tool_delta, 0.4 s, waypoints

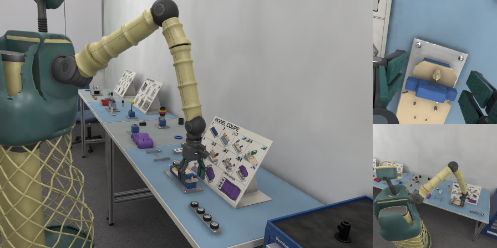R 54 563 1214, -1 100 1, -90 -1 -44, 82. Base. Camera 1472, 1 26 97, 100 -6 0

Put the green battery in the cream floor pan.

R490499451500500500500 B500500500
